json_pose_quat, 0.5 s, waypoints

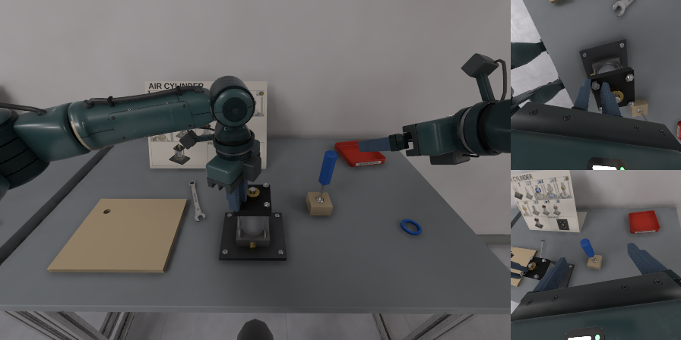R 483 -257 280, 77 28 -57, 34 -94 0, 110. L 439 35 163, 0 0 -100, 89 -46 0, 20. Base. Head 0 38. Camera 116 0 495, 79 0 -62, 0 -100 0
{"right": {"position": [0.483, -0.257, 0.280], "rotation": [0.078, -0.873, -0.153, -0.456], "gripper": 0.110}, "left": {"position": [0.439, 0.035, 0.163], "rotation": [0.000, 0.853, 0.522, -0.001], "gripper": 0.020}, "base": [0.000, 0.000, 0.000], "head": [0.000, 0.663]}

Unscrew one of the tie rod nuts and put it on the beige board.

{"left": {"rotation": [-0.001, 0.998, -0.062, -0.001]}, "head": [0.002, 0.661]}
